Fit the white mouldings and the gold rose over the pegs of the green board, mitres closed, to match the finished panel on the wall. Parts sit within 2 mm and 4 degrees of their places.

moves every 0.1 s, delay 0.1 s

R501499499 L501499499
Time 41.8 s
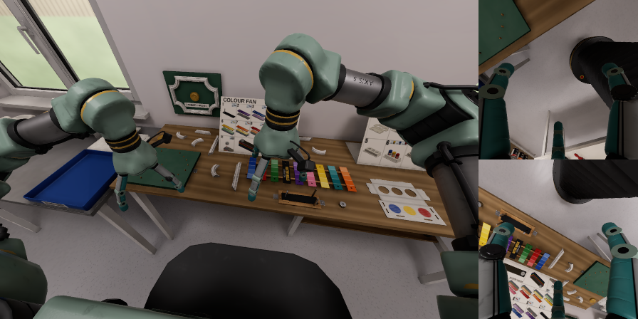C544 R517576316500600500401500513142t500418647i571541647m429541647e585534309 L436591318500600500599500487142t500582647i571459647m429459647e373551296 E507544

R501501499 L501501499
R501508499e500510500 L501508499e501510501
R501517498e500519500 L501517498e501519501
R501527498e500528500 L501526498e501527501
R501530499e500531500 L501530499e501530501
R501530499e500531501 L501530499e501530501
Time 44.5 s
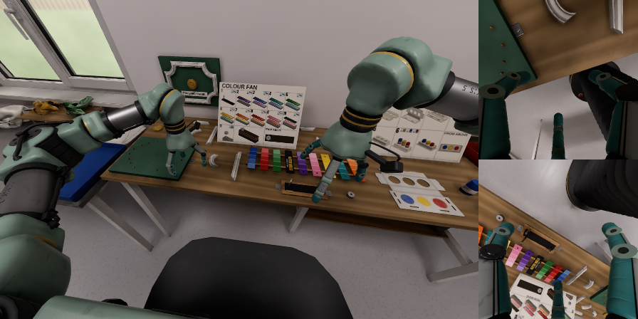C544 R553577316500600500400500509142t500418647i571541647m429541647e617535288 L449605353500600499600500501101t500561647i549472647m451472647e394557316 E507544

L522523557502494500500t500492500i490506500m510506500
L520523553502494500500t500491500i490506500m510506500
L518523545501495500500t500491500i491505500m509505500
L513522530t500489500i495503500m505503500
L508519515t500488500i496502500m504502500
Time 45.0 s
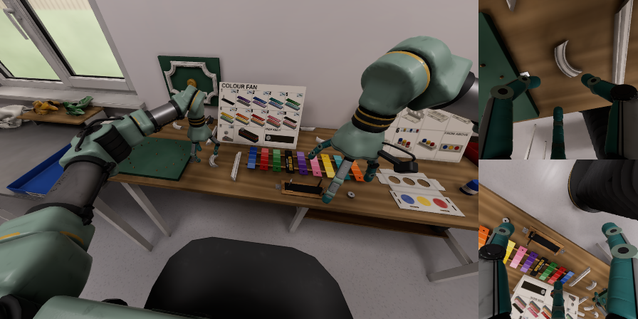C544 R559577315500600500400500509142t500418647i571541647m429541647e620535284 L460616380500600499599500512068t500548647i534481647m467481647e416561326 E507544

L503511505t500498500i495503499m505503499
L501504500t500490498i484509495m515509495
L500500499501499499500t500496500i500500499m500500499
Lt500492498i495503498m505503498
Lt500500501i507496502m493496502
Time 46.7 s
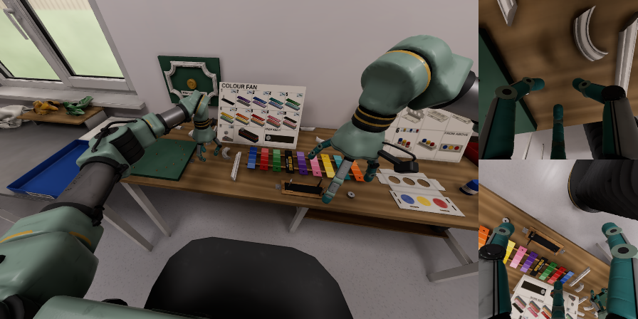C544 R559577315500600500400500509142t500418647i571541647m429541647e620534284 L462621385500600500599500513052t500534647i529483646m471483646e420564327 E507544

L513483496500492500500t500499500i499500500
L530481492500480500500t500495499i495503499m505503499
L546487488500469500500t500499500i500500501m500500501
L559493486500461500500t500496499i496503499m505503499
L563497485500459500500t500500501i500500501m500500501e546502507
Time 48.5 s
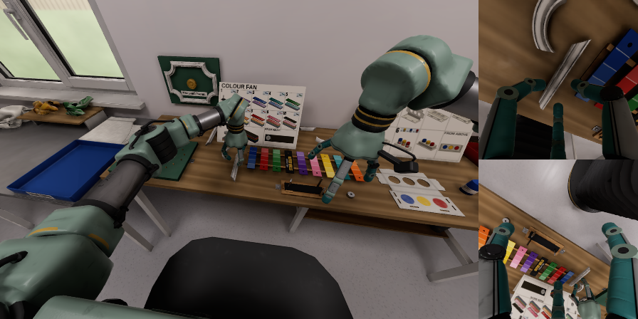C544 R559577315500600500400500509142t500418647i571541647m429541647e619534285 L495621377500600500563500578046t500531646i527484646m473484647e442565330 E507544

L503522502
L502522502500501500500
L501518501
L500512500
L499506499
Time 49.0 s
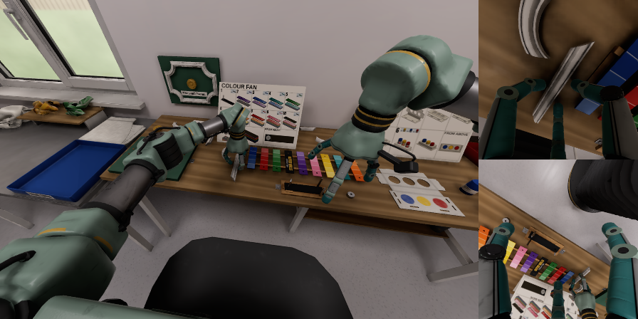C544 R559577315500600500400500509142t500418647i571541647m429541647e619534284 L496630378500600500564500577046t500531646i527484646m473484647e445569329 E507544

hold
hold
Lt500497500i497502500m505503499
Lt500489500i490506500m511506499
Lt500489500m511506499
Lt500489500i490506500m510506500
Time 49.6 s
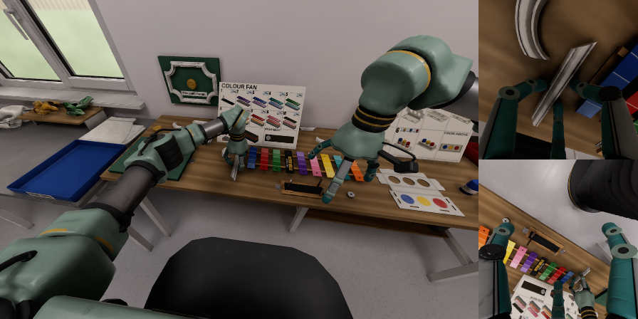C544 R559577315500600500400500509142t500418647i571541647m429541647e619534285 L496631378500600500564500577038t500527646i524486646m477487647e445570329 E507544

Lt500498500i498501499m501500500
Lt500499498i494504496m504500497
Lt500499498i494504496m504499497
Lt500495499i490506497m507501498
Li491505497m506500499
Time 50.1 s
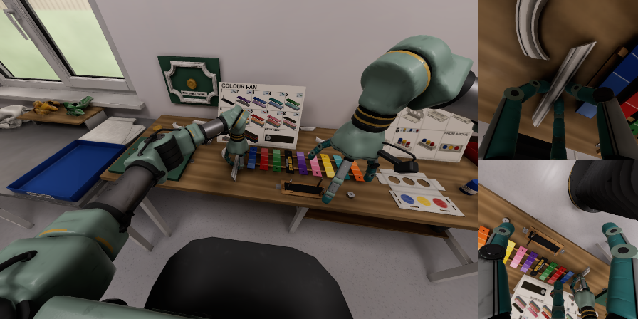C544 R559577315500600500400500509142t500418647i571541647m429541647e619534285 L496631378500600500564500577027t500521646i521488647m482491646e445570329 E507544

Lt500496499
Lm506499499
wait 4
L499500498
hold
hold
L499498498
L500495498
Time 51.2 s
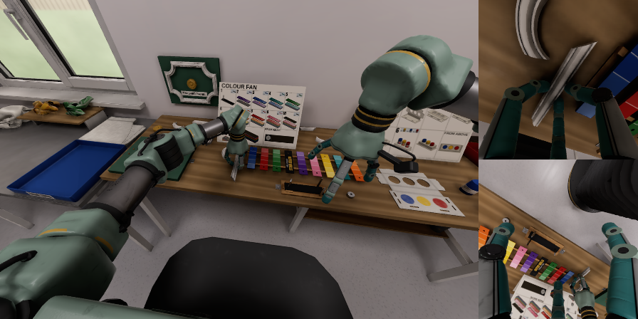C544 R559577315500600500400500509142t500418647i571541647m429541647e619534285 L496631378500600500564500577025t500520646i521488647m484492646e445570329 E507544

L500486499
L500474500
L496464498
L491460497
L485470495
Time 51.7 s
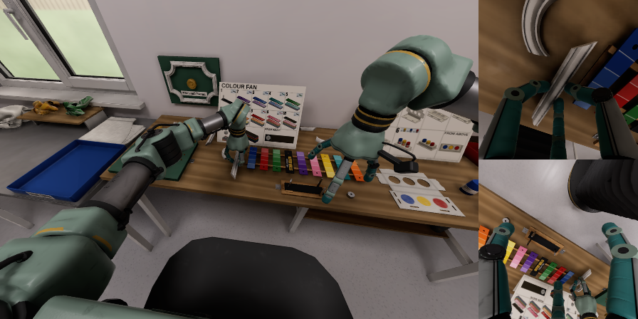C544 R559577315500600500400500509142t500418647i571541647m429541647e619534284 L496624378500600500564500577025t500519646i521488647m484491646e444566329 E507544

L483482496
L486494497
hold
hold
hold
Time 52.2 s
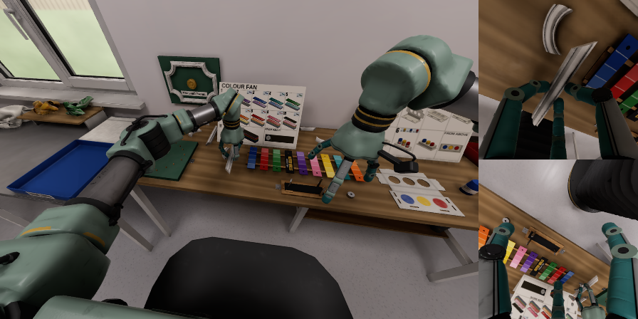C544 R559577315500600500400500509142t500418647i571541647m429541647e620534285 L491616377500600500564500577025t500519646i521488647m484491646e438561330 E507544

L488498497500505500500
L475498495500511500500
L456497493500519500500e460501494
L443497492500525499500e451500492
L435496492500529499500e445497488
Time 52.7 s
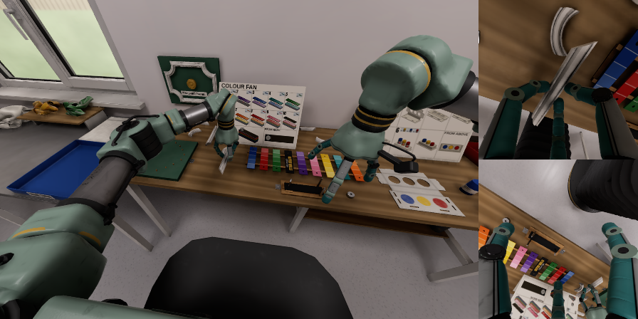C544 R559577315500600500400500509142t500418647i571541647m429541647e619534284 L483616376500600500572500570025t500519646i521488647m484491646e430561329 E507544

L432496492500531500500e444493484
L432497491500531500500e446493481
L432499490500531500500e449493479
L431499490500531500500t500498499i491507496m505498498e452493477
L431499490500531501500e456492476
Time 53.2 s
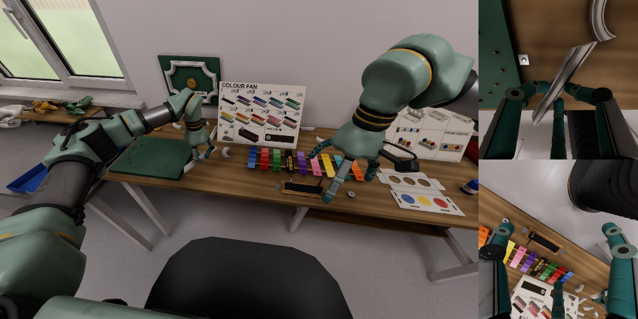C544 R559576315500600500400500509142t500418647i571541647m429541647e620534284 L455615373500600501595499531025t500519646i521488647m484491646e405558322 E507544

L430499490499531501500e459494474
L431499489499531500500t500496499i491504497m505502498e462492474
L432499490499531500500e466493474
L433499492500531500500
L434498493500531500500
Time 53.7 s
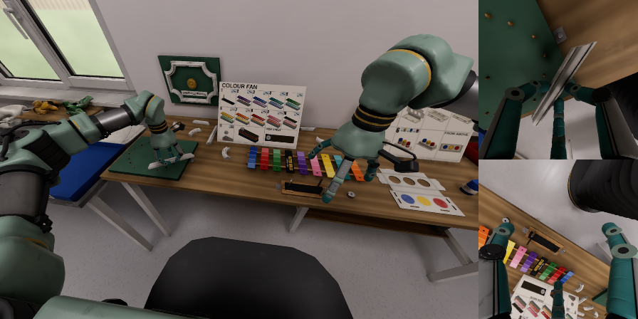C544 R559576315500600500400500509142t500418647i571541647m429541647e620534285 L424615369500600500599500484025t500519646i521488647m484492646e386555309 E507544

L436499493500531501500
L442503494500528501500
L451509494500524501500
L468514496500516500500i492506497m505499499
L483516496
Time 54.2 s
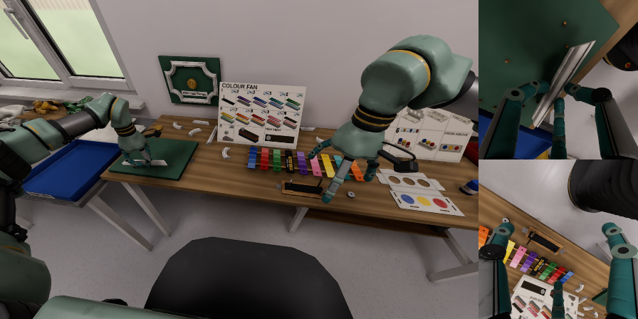C544 R559577315500600500400500509142t500418647i571541647m429541647e620534285 L397617367500600500582500443024t500519646i521488647m484493646e376553299 E507544

L496512498
hold
hold
hold
hold
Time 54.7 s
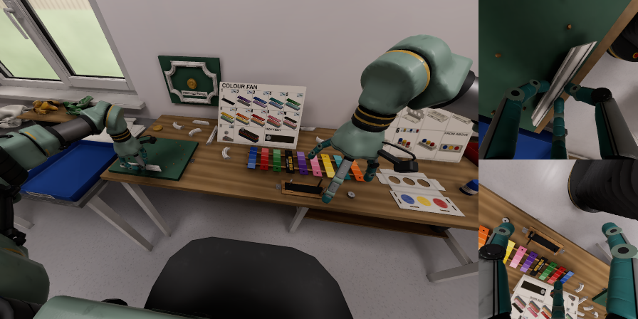C544 R559577315500600500400500509142t500418647i571541647m429541647e620534285 L393622366500600500578500438024t500519646i521488647m484492646e374555298 E507544

hold
hold
L502497499
hold
Li491507496m505498498
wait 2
Li490505497m504501499
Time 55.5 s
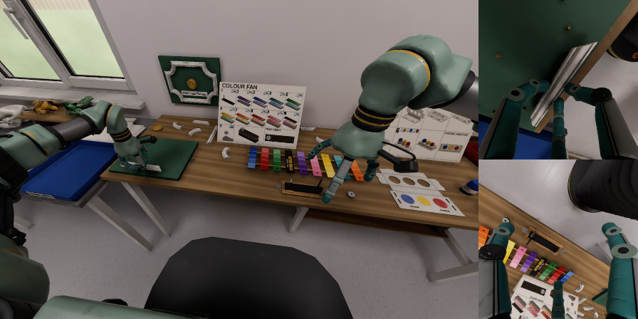C544 R559577315500600500400500509142t500418647i571541647m429541647e620534285 L393622366500600500578500438024t500519646i522488647m485492645e375555298 E507544

hold
hold
hold
hold
L502500501
L503502503
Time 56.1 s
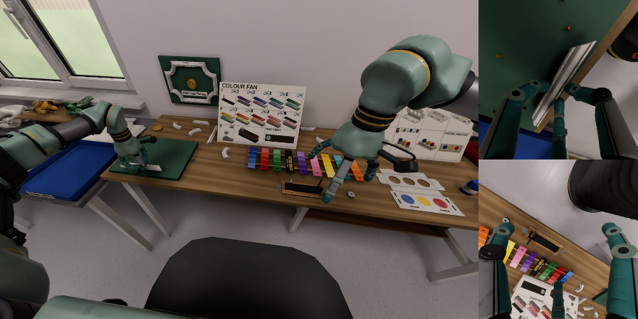C544 R559577315500600500400500509142t500418647i571541647m429541647e620534285 L393622366500600500578500438024t500519646i521488648m484493646e375555298 E507544

L504503503
L503502501
L501503499
L500504499
L500507498
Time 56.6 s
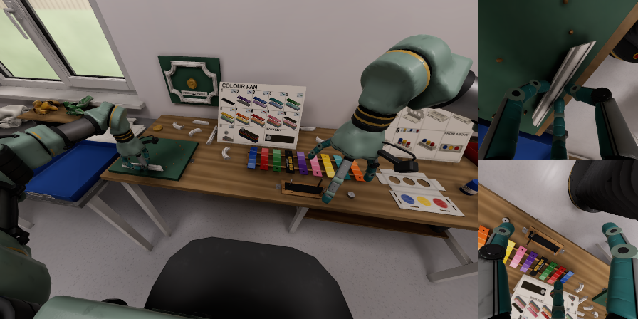C544 R559577315500600500400500509142t500418647i571541647m429541647e620534285 L394623367500600500578500438024t500519646i521488648m484493646e376556299 E507544

L501507499
L501506499
L500504499
Li492506496m505498498
L500503499500500500500
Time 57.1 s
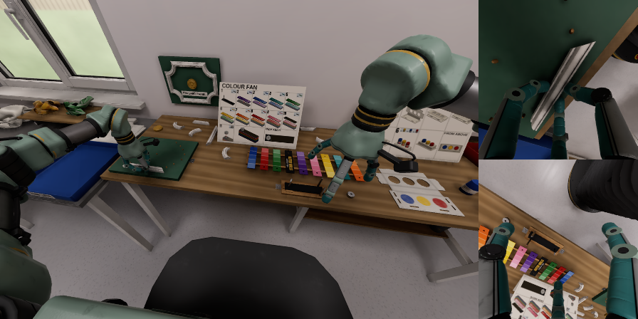C544 R559577316500600500400500509142t500418647i571541647m429541647e620534285 L394626368500600500578500438023t500518646i521488648m485494646e376557300 E507544

hold
hold
hold
L500499499
L500497499
L500497500500501500500i492506497m504497500
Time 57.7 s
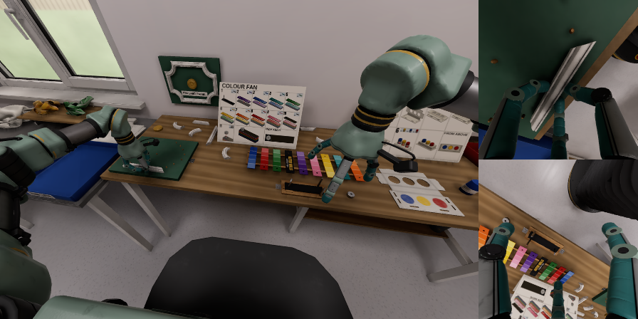C544 R559577316500600500400500509142t500418647i571541647m429541647e620534285 L394626367500600500578500438023t500518646i521488647m485494645e376557300 E507544

L501497500500502500500
L501498500i490505497m503500500
L501500499
hold
L500501499
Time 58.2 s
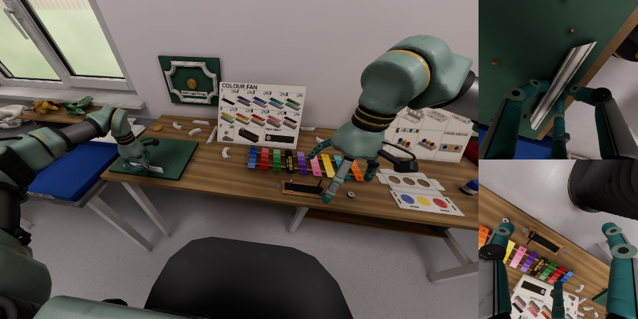C544 R559577315500600500400500509142t500418647i571541647m429541647e620534285 L394626368500600500577500436023t500519646i521488648m485494646e376557300 E507544

L500501499
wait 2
Lt500499499i495503498m502500499
Lt500501500i499500500m501500500
Lt500501500i501499500m499499500
Lt500502500i503498500m497498500
Lt500504500i504497500m496497500
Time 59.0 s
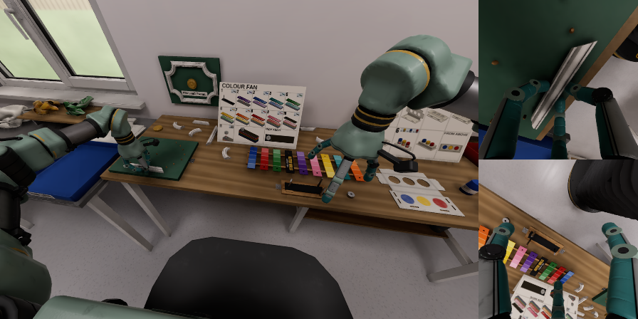C544 R559577316500600500400500509142t500418647i571541647m429541647e620534285 L394626368500600500577500436024t500520646i521488648m485495646e376557300 E507544

L501500499t500508500i507495500m491493500
Lt500511500i509494500m491492501
Lt500507500
Li507496500
Lt500499500m498498500
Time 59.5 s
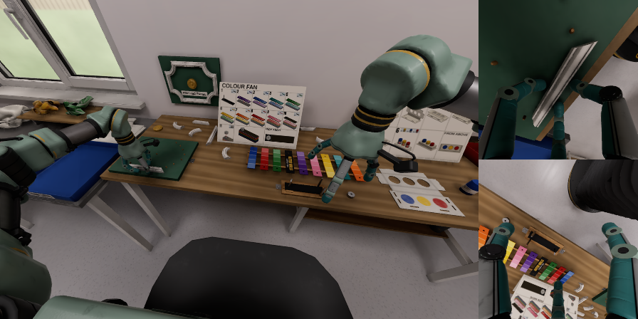C544 R559577316500600500400500509142t500418647i571541647m429541647e620534285 L394627368500600500577500436045t500531646i528484646m475487646e376557299 E507544

Lt500499500
L501499498i501499501m499498501
Li498501501
Li497502500
Li496503500
